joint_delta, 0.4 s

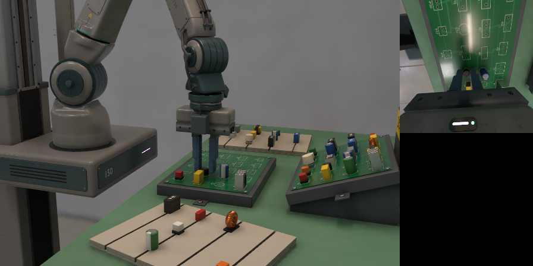R joints -13 22 -34 128 21 35 54, 425 -109 43, 0 0 -100, 100 0 0, 20. Torso joints 440. Camera 699 -937 327, -32 92 -24, 94 33 1

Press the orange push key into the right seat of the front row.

R541499478425477577476508
